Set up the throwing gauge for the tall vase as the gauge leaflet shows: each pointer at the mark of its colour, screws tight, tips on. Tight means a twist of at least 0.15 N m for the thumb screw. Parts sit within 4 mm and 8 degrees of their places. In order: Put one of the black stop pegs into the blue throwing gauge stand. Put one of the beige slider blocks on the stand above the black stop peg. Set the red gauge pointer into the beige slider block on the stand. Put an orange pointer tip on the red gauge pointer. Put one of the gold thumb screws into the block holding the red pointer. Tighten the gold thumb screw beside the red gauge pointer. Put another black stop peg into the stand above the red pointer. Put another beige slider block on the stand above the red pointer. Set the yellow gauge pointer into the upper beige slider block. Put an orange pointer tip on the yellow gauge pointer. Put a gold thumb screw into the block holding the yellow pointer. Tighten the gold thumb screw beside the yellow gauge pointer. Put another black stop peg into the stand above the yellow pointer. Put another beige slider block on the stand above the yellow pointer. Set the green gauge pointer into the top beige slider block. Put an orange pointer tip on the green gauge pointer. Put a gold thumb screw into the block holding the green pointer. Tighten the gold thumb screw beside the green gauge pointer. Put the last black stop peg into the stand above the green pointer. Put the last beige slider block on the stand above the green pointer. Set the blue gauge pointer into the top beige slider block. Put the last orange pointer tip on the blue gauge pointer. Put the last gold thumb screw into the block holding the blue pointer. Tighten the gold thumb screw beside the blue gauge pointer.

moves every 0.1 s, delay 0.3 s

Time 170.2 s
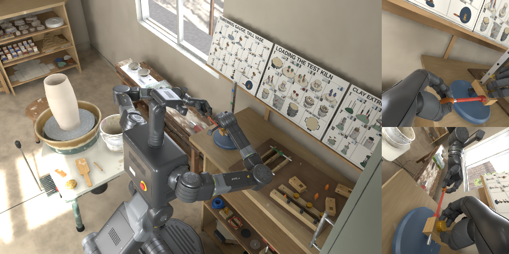C543 R546799581533590527455490589013t509534624i525564625m505561624r490540562l479539556e575783481 L526805614547551427416500446008t515464624i523443625m507440625r490457556l478458551e406776623

Rt514529486r500501497l500500498
Ri496482494l500500498
R495497498500500500500 Lt500490497m499507497
Lt501489497i500502500m499508497
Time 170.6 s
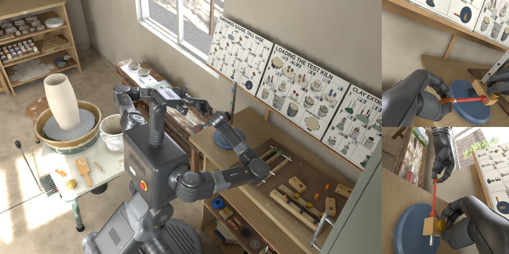C543 R547799581541590515489489599007t509538623i524564625m506555623r490540559l479540553e572782488 L526806614546551427416500446008t515464624i523443625m507440625r490457556l478458551e406776623

Rt515527487i497480493m500495498r499501499l500501499 Lt501488497
Rt514526488
R494498498500497500500t507513495i498491497m500498499 Li499502499
R494498498500494500500t499500500i499500500m500501500r501499501l500499501 Lm500509496
R495498497499484500500t500499500i499501500m500502500
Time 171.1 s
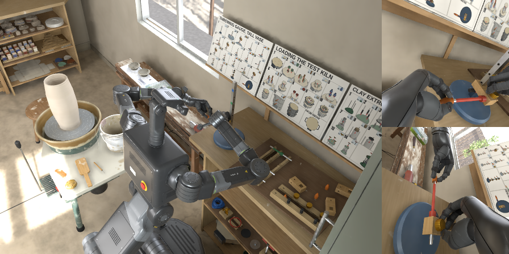C543 R547799581541590514490489599006t510538622i525565625m506554622r490541557l479541551e572782488 L526805614547551427416500446008t515464624i524444625m506440625r490457556l478458551e406776623

R496499496499472500500t500499500i500502500m500502500
R497499496499463500500t501499500i500502500m500503500
R498500495499460501500t501498500i500502500m500504501 Lt501492497i500501500m499507497
R499501496499459501500t504490500i499506499m501512502r499500503l501499502 Lt501491497
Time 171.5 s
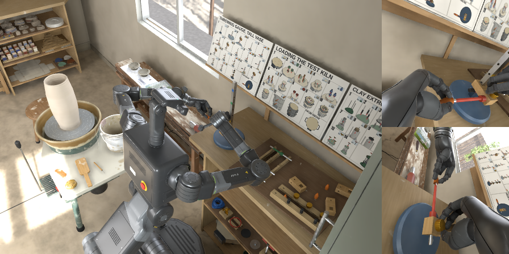C543 R547799581541590517484489598009t509537623i525566625m506555623r490541557l478541552e573782486 L526805614547551427416500446007t515464625i523444625m506440625r490457556l478458551e406776623

R499501497500459501500t505492501i499502500m501512504r499499508l501499505 Lt501492497m500507497
R497501497501467501500t505502501i499500500m501503504r499500508l501499507
R497501497501479501500t503504501i500501500m501501503l500500505 Lt501490497
R500499498500490500500t501505500m500502500r500500502 Lt500491498
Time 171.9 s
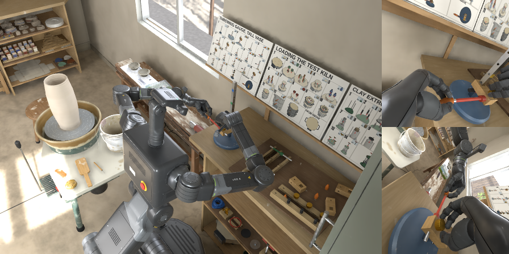C543 R547798581526590535434491575017t510532623i524571625m505556621r491541558l478540553e576782479 L526805614547551427416500446008t515464625i523443625m506440625r490457556l478458551e406776623

Rt501508498i500496499m500497498
R500499499500501500500t502520493i499488498m499490496r500500497l500500498
R499499499500504500500t503529488i498483496m499483493l501500497
R498499499500516500500t503530486i498487496m499483492r500500497
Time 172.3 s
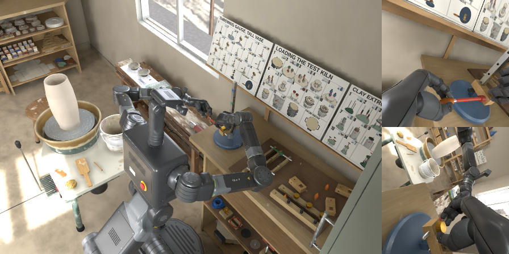C543 R546799581513590542414489550023t514529625i524572625m506563626r490541566l479539559e575784480 L526805614547551427416500446008t516464624i523443625m507440625r490457556l478458551e406776623

R497499499500531500500t504531487m500483493r500500497l501501497e500504497
R496499500500542500500i499489497e496508504
R497499501501547500500t507531486r500500497l500500498e493504515
R497498502501549500500i499491498r500501497l500500498
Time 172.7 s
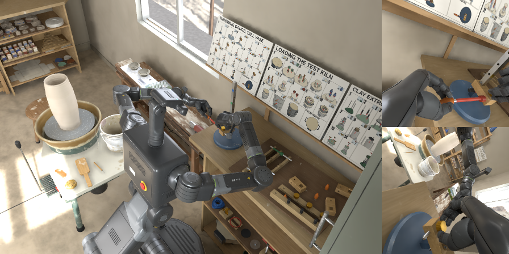C543 R546799581517590540418490557016t513533624i523565624m506563625r490540563l479539557e575783480 L526805614547551427416500446008t515464625i523443625m507440625r490457556l478458551e406776623

R498497501501540500500
R497496499501525500500t512530487i498490497r500501497l500501498
R496496498500510499500t512528487i497488496m498487493r500501498
R496497498500503499500
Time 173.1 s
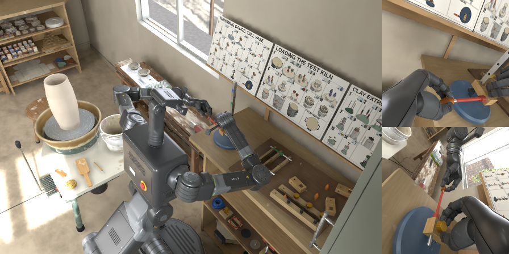C543 R546799581537590523467490594014t508534623i524564624m507561625r490540559l479540554e573785484 L526806614547551427416500446008t515464625i523443625m507440625r490457556l478458551e406776623

Rt513527487m499489494r500501499l500501499
R495497498 Lt501490496
Ri498485495m500492496r500501499 Lt501488496i500502499m499508497
Rt509519493i499489497m500495498
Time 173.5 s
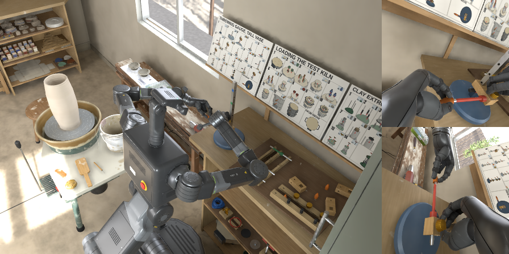C543 R547799581541590514489489599010t510537622i523565624m506557623r490542557l478541552e571784489 L526806614546551427416500446008t515464625i523443625m507440625r490457556l478458551e406775623

R494497498500496500500t502505498i500497499m500498499
R494497498500490500500t500499500i500501500m500501500r500499500
R495498497499478500500t500499500i499501500
R496498496499466500500t501499500i499502500m500502500
R498499495499461500500t501499499i500502500m500502499 Lt501490497
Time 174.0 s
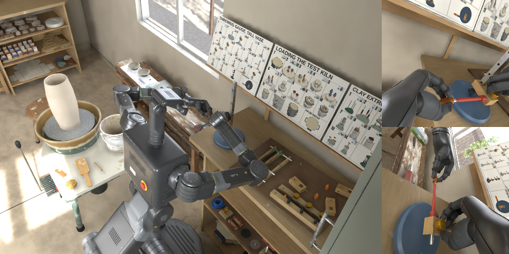C543 R547799581541590515488489599010t510536623i524566625m506557623r490543556l478542551e572784489 L526805614546551427416500446007t515464624i524444625m506440625r490457556l478458551e406775623

R499499496500459501500t501494500i500505500m500507500r500499502l500499501 Lt501492498i499501500m500507497
R500500496500459501500t504492501i500505501m501508501r500499506l500500503
R502499497500462501500t505496502i500498501m501505502r500499509l501498508
R503498499501474501500t504498501m501503501
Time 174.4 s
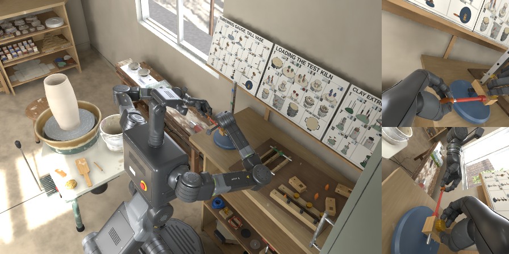C543 R546799581533590529451490587017t510533623i523569625m506560624r490542556l478542551e574784481 L526805614547551427416500446007t515464624i524444625m506440625r490457556l478458551e406775623

R501498499501486501500i501494500
Ri500494499
Ri500494499r500500501
R500499499500502500500t500499500i500494500
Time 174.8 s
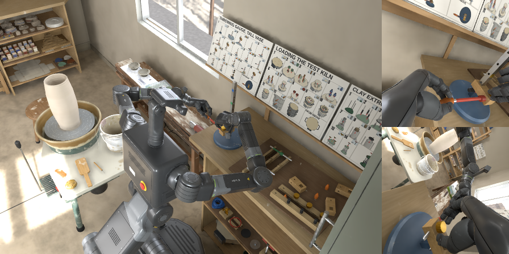C543 R546799581515590541416490553027t515526624i523569626m506568625r490540565l479539558e574785481 L526805614547551427416500446008t515465625i523443625m506440625r490457556l478458551e406776623

R500499499500509500500t500507499i500497499m499497499r499500500
R499499499499524500500t502520495i498492497m499491497r500500497l500500498
R498499499500538500500t503530489i497486495m499486495r500500497
R497499500500545499500t503518494i498489497m500493498r500500497l501500497
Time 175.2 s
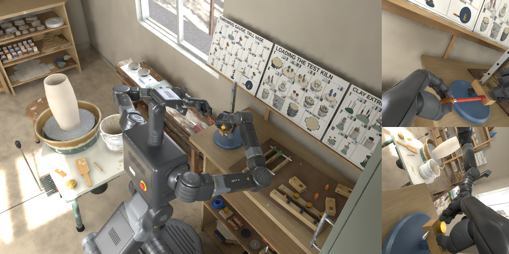C543 R546799581513590542414489550025t515526624i524564626m507568625r490540566l479539559e574786481 L526805614547551427416500446008t515465625i523443625m506440625r490457556l478458551e406776623

R497499502501548500500t505516494m500495498r500500497
R499498503501546500500t507519493i498489496m500493497r500500497l501501498
R500498501501533500500t509523491i498488496m500491497r500500497l500500498
R500498500501517499500t510526489i497486495m500492497r500500497l500500498
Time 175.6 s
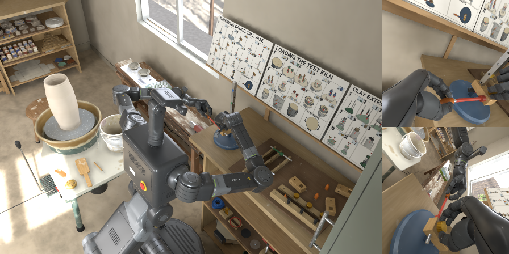C543 R546799580530590531444490582016t511532623i524563625m506564624r490540563l479539557e575783480 L526805614547551427416500446008t515464625i523443625m506440625r490457556l478458551e406776623

R500498498t512528488i497486495m500491497l500500498
R500498498500502500500r500501497l500501498
Rt513527488l500501498
hold
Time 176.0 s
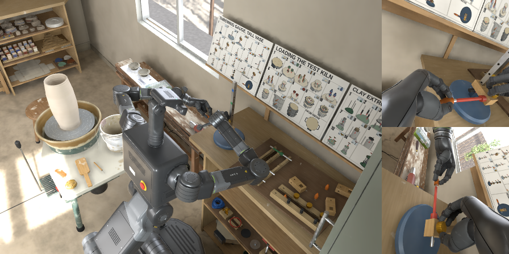C543 R546799581541590515487489599015t509532623i525562625m506562623r490540560l479540554e572781488 L526806614547550427416500446008t516464625i523443625m506440625r490457556l478458551e406776623

Rt513526489r500501499
Rt507513496i498493498m499496498 L499498499
R500499498t499500500i499500500m500500501r500500501l500500501 Lt499491497
Rt500499500i500501500m500501500r500499501 L499499500
Rt500499500i500502500m501502500 L499499501t499492498m500506498
R500497499t500498500i500501500m500502500 L499499500t500496499i500501500m500503499
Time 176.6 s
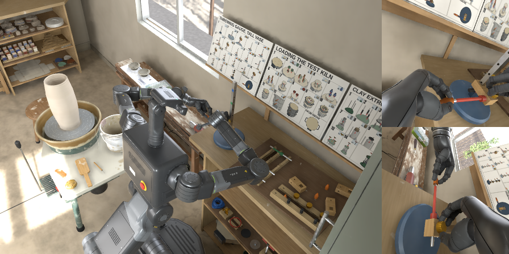C543 R546799581540590515488489599015t510532623i525562625m506562623r490541557l478541552e572781489 L526805614546551427416500446008t516464625i523443625m506440625r490457556l478458551e406776623

R498494498t500497500i500502500m500503500 L500498498500500501500t501500500i500499500m500500499
R495489497t503492501i499507500m500508501r500500502l500500502 L501498498t500501500m500499500
R492483496t504492501i499508500m500506501r500500506 Lt500502500i500498500m500499500
R493485496t504494501i499504500m500504501l501497503 L499499500t500502500i500497500m500498500
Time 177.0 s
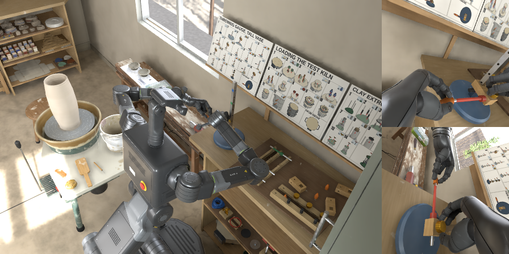C543 R546798581541590515489489599020t509530623i525566625m507565624r490540558l478541552e572781489 L526805614546551427416500446009t515465625i523443625m506439625r490457556l478458551e406776623

Rt503498500r500499503l501498503 L497499502t500503500i500496500m500497500
Rt502499500r500500502l501499503 L495499506t500509500i500491500m500492500r500500503l500500502
R500499499r500500502 L493498509t500507499m500494500r500502506l501502505
Rl500500502 L491498513m500497500r500504505l501503506
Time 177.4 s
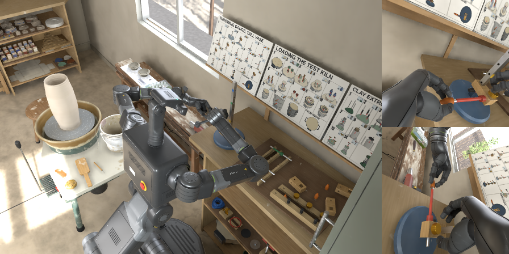C543 R543793580541590515489489599035t513522624i524573625m506571625r491540563l478540555e572778490 L526805614546551427416499446013t516467625i523441625m506438625r490457556l478458551e406776623

Rr499500502 L489498517r500502505l500501503
L490499514r500500503l500500502
Rl500500501 L495498507r500499503l500500502
Lr500500502
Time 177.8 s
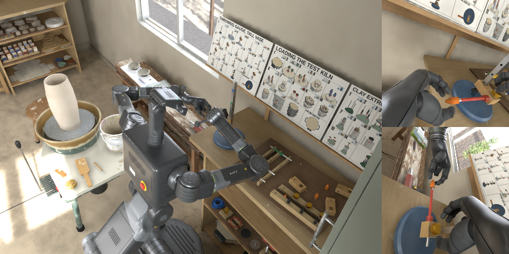C543 R543793580541590514489489599036t515521624i524572625m506572625r491540565l479539558e572778491 L524805617546551427416499446027t515474625i523433625m506431625r490458560l478459555e404775622

hold
Lr500501501l501500501
hold
Lm500501500l501501501
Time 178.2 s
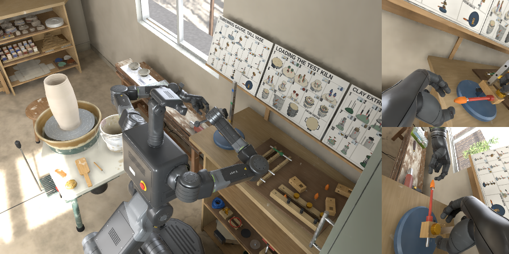C543 R543793580541590514489489599036t515521624i524572625m506572625r490540566l479539559e572778491 L521805622546551427416499446028t515475624i523432625m506431625r490459565l478460558e403775622

R499494494500504501500 L497493501503503501500t500498500i500501500
R497487487499511504500 L492484504508507502500t500494499i500503499m500503499r500499499l500500499
R498483479499516506500 L492474497512510504500t500499500i500501500m500501500r500499500l500499500
R502486473499517506500 L495469484514512505500l500500501
R509490469499518506500 L500469471515513505500r500500501l500500501
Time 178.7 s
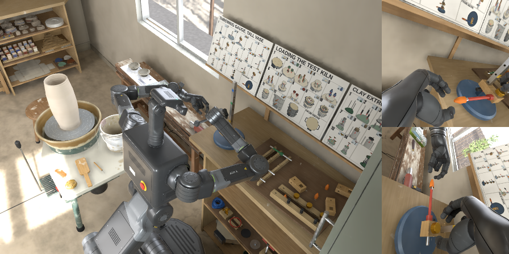C543 R543792579540591513493489599036t515521624i524572625m506572625r490540566l479539559e572778491 L520804623543553427414500449026t516474624i523433625m506432625r490460566l479461560e403775622

R514493468499518507500 L504472464515513504500
R518494471500517507500e510488481 L508477459515512504500
R521495474500517507500e513477474 L510482455515512504500
R524495477500517507500e512473472 L512487453514513503500
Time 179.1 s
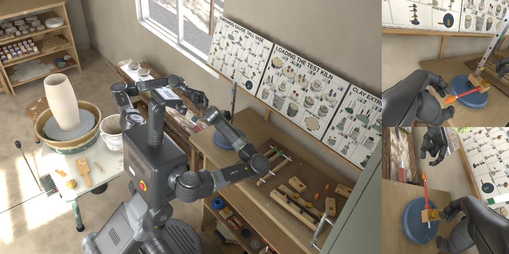C543 R544787569535594504515491598036t515521624i524572625m506572625r490540566l479539559e573775490 L518794618530567432408503462025t515473624i523433625m506433625r490459566l479461560e405772623

R526495479501517507500e509478473 L514491453514513502500
R528494482502518507500e507488477 L516494453514513501500e536494507
R529494485502518507500e505496482 L518497452514513501500e541492506
R531494487502517507500e504494482 L520500451514514500500
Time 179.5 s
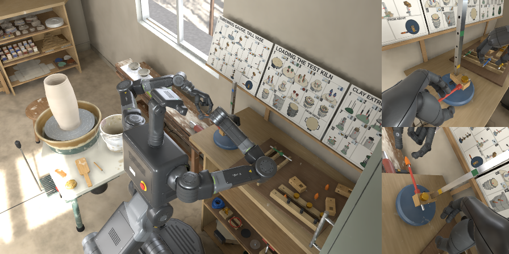C543 R553786557523597496542493590036t515521624i524572625m506572625r490540566l479539559e577768480 L521787599514583446402505482025t515473624i523433625m506433625r490460566l479461560e414770626

R532494489503517506500e503489482 L522502452515514499500
R533493490503517506500e503491482 L523503453514513499500
R533493491504517506500 L524505454514513498500
R534493493504517506500 L526506453514513497500
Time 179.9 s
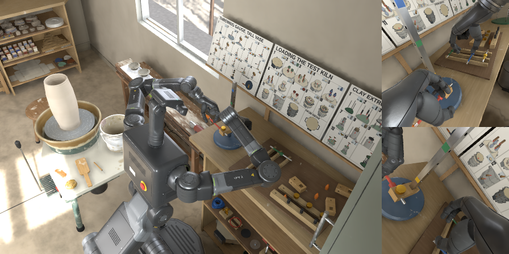C543 R563784552514599495562496579036t515521624i524572625m506572625r490540566l479539559e579765471 L527787582505592460400505500025t515473624i523433625m506433625r490460566l479461560e431768628

R534494494504518505500 L528507454514514497500
R533494494505517505500 L529508456513514496500
R534493494505517505500 L530509457513514495500e552493479
R534493494505517504500 L531509459513513494500e549492475
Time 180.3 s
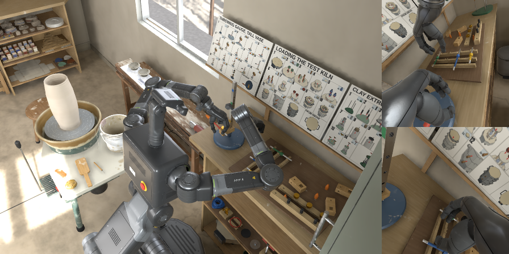C543 R577782549504600498579498561036t515521624i524572625m506572625r490540566l479539559e580763465 L537790564502598479402506520025t515473624i523433625m506433625r490460566l479461560e453765626

R533493494505518503500 L533509460513513493500e547494472
R532493493506518503500 L535508462512513492500e544497470
R531494493506518503500 L536508463511514492500e541498468
R530494492506517503500 L538508465511514492500
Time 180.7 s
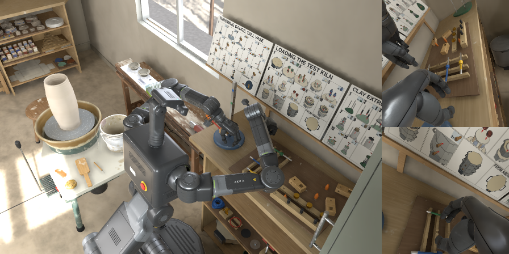C543 R593779546496600506593501537036t515521624i524572625m506572625r490540566l479539559e580763463 L552794545506600499410506542025t515473624i523433625m506433625r490460566l479461560e475762617

R526494492506515502500 L537507468510513491500
R518495494504511501500 L533505472509511491500
R508497497 L527504479507509492500
L518501488504506495500
